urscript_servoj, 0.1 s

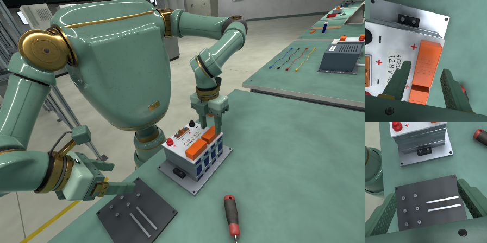R joints 10 46 5 114 133 -126 -17, 362 -289 197, 0 62 -79, 100 0 0, 90. L joints 84 16 -95 98 -132 100 -39, 416 23 160, 0 0 -100, 100 -1 0, 46. Torso joints 402. Base. Camera 680 -335 504, -61 55 -57, 73 66 -15
servoj([0.1794, 0.8027, 0.0853, 1.9978, 2.3281, -2.2062, -0.3053]) # right
rq_move(46) # right
servoj([1.4740, 0.2864, -1.6647, 1.7104, -2.2998, 1.7526, -0.6776]) # left
rq_move(148) # left
set_torso([0.402])
set_base([0.000, 0.000, 0.0000])

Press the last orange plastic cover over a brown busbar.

servoj([1.4917, 0.2880, -1.6586, 1.7166, -2.2872, 1.7663, -0.6829]) # left
